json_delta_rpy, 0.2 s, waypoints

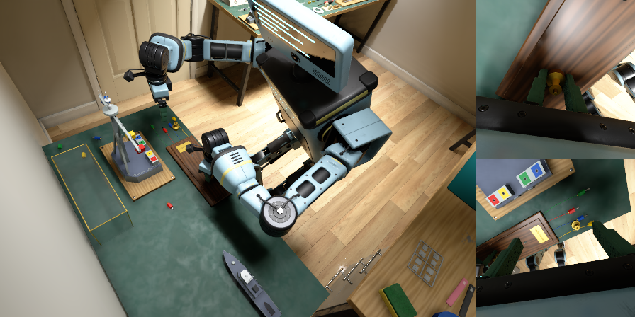R 576 -183 195, 0 0 -100, 0 -100 0, 110. L 457 62 35, 0 1 -100, -77 -64 -1, 27. Base. Camera 710 538 889, -36 -48 -80, -90 40 17

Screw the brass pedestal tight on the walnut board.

{"left": {"position": {"x": -0.1, "y": -0.2, "z": 0.2}, "rotation": {"roll": 0.0, "pitch": 0.0, "yaw": 0.2}, "grip": 0.19}, "base": {"forward": -0.1, "left": 0.0, "turn_left": 0.0}}
